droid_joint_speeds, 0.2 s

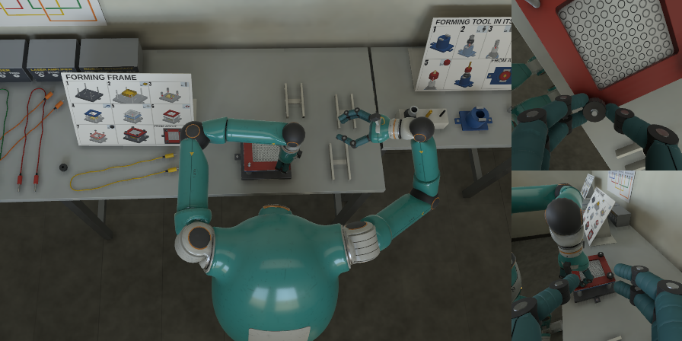R joints 48 60 25 118 -63 91 -109, 399 -217 321, 23 86 -45, 97 -24 4, 40, tips 0 -29 146, 12 28 146, -12 28 146. L joints 106 28 -68 103 -87 95 68, 370 -62 102, -2 0 -100, 86 -51 -1, 18, tips 0 17 145, 12 -18 146, -12 -18 146. Torso joints 442. Base. Camera -236 134 1784, 32 -5 -94, -4 -100 4

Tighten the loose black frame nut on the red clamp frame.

[0.00, 0.00, 0.00, 0.00, 0.00, 0.00, 0.00, 0.68, 0.000, 0.000, 0.000, 0.000, 0.000, 0.000, 0.000, 0.000, 0.000, -0.02, -0.04, 0.03, -0.04, 0.00, 0.04, -2.29, 0.98, 0.000, 0.000, 0.000, 0.000, 0.000, 0.000, 0.000, 0.000, 0.000, 0.000, 0.000, 0.000, 0.00]
